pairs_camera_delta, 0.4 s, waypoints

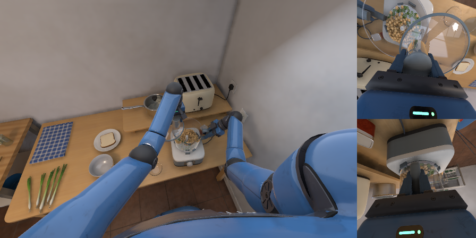R 178 104 922, -64 50 58, 7 79 -60, 19. L -18 9 808, 0 61 79, -95 24 -19, 53. Base. Camera 979, 0 -61 -79

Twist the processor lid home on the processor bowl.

R: position x=+0 y=+0 z=-1 grip=-19 | L: position x=+47 y=+18 z=-12 rotation rx=+0.1 ry=+15.2 rz=+19.6 grip=-10 | base forward=+0 left=+0 turn_left=+0.0
